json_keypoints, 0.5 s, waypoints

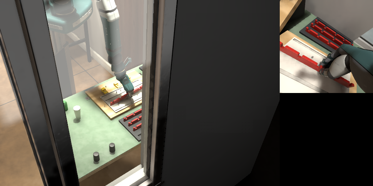R 509 -120 41, -12 26 -96, 79 -56 -25, 3, tips 15 36 125, 25 53 126, 7 56 126. Base. Camera 1104 -1374 1257, -29 69 -66, 92 39 1
{"arm": {"points": [523.2, -151.5, 155.4, 499.8, -113.4, 43.5, 518.2, -126.4, 37.6], "thumb": [14.9, 36.4, 124.6], "index": [25.0, 53.3, 126.2], "middle": [6.6, 55.9, 125.6]}, "base": [0.0, 0.0, 0.000]}

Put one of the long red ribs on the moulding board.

{"arm": {"points": [523.5, -156.0, 148.5, 502.0, -118.0, 36.3, 517.7, -129.3, 31.2], "thumb": [19.0, 49.4, 120.6], "index": [22.0, 45.5, 123.6], "middle": [6.1, 50.2, 123.1]}}
